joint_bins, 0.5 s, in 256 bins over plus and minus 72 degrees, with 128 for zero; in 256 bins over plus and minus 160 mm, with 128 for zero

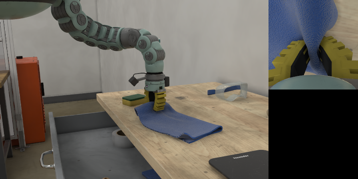R joints 101 2 -29 21 -57 -31 -69, 346 -296 945, -1 0 -100, 47 88 0, 8. Torso joints 818. Camera -608 -718 1233, 86 46 -21, 46 -89 -3

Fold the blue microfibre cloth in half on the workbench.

127 128 127 129 127 128 127 22 163
